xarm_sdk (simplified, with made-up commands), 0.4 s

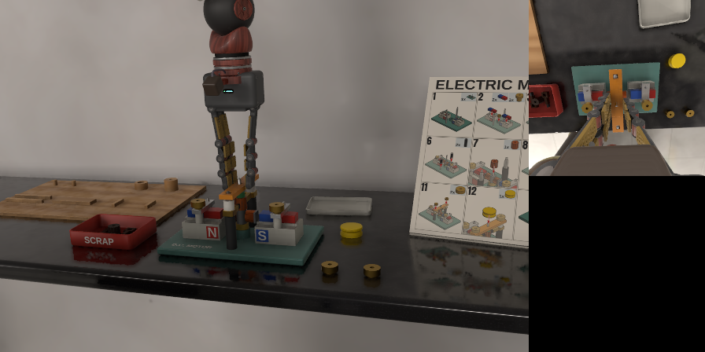R 440 -484 125, 0 0 -100, -28 -96 0, 23. Camera -516 -565 376, 97 4 -26, 3 -100 -5
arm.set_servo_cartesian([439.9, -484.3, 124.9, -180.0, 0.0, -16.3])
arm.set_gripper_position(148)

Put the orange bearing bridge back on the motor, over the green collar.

arm.set_servo_cartesian([440.1, -484.4, 118.7, -180.0, -0.1, -16.3])
arm.set_gripper_position(113)
